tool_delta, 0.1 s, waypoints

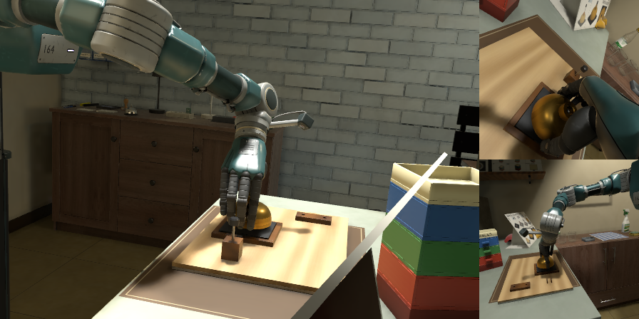R 40 272 842, 0 100 0, -11 0 -99, 79, tips 15 2 125, 21 97 127, 4 95 125, -13 94 121, -28 94 107. Base. Camera 321, 2 20 98, 100 -8 0

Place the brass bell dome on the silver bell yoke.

R500500500500500462501t500498500i500501499m500503500r500502500l500503499 B500500500
